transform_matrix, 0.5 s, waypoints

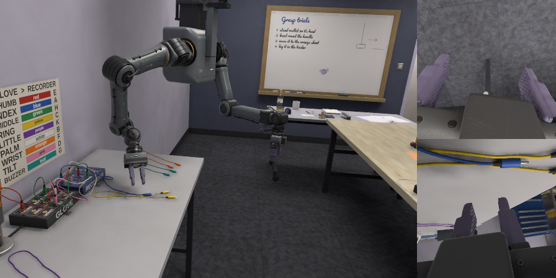R 57 -565 871, 49 -49 -72, 70 71 0, 32. L 489 49 875, 0 0 -100, 0 -100 0, 94. Base. Camera 804 -1567 1436, -38 88 -29, 91 41 5
right matrix: -0.516 0.702 0.492 0.057 0.504 0.712 -0.489 -0.565 -0.693 -0.004 -0.721 0.871; gripper: 0.032
left matrix: 1.000 0.000 0.000 0.489 0.000 -1.000 0.000 0.049 0.000 0.000 -1.000 0.875; gripper: 0.094
base: 0.000 0.000 0.000

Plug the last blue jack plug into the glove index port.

right matrix: -0.617 0.193 0.762 0.073 0.122 0.981 -0.150 -0.555 -0.777 0.001 -0.629 0.865
